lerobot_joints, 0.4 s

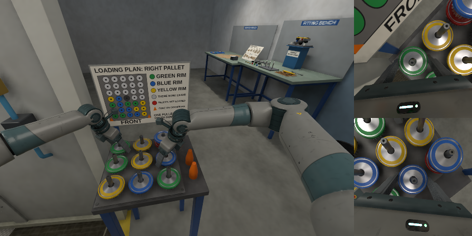R joints 90 37 -98 110 74 -66 38, 633 -106 25, 27 21 -94, 63 -78 0, 96. L joints 85 28 -90 79 84 -66 7, 769 106 25, 25 -24 -94, -70 -71 0, 96. Torso joints 657. Base. Camera 143 -25 556, 82 -23 -53, -27 -96 0
{"right_j1.pos": 89.7, "right_j2.pos": 36.9, "right_j3.pos": -98.2, "right_j4.pos": 110.0, "right_j5.pos": 74.2, "right_j6.pos": -65.9, "right_j7.pos": 37.7, "right_grip.pos": 75, "left_j1.pos": 85.2, "left_j2.pos": 27.7, "left_j3.pos": -90.2, "left_j4.pos": 78.6, "left_j5.pos": 83.7, "left_j6.pos": -66.5, "left_j7.pos": 7.0, "left_grip.pos": 75, "t1.pos": 657.2, "forward.pos": 0.0, "left.pos": 0.0, "turn_left.pos": 0.0}

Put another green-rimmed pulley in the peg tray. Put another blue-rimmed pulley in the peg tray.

{"right_j1.pos": 94.3, "right_j2.pos": 37.4, "right_j3.pos": -95.4, "right_j4.pos": 110.8, "right_j5.pos": 79.9, "right_j6.pos": -69.8, "right_j7.pos": 36.7, "right_grip.pos": 68, "left_j1.pos": 89.2, "left_j2.pos": 28.0, "left_j3.pos": -88.1, "left_j4.pos": 79.5, "left_j5.pos": 86.3, "left_j6.pos": -71.0, "left_j7.pos": 7.2, "left_grip.pos": 67, "t1.pos": 657.5, "forward.pos": 0.0, "left.pos": 0.1, "turn_left.pos": 0.0}
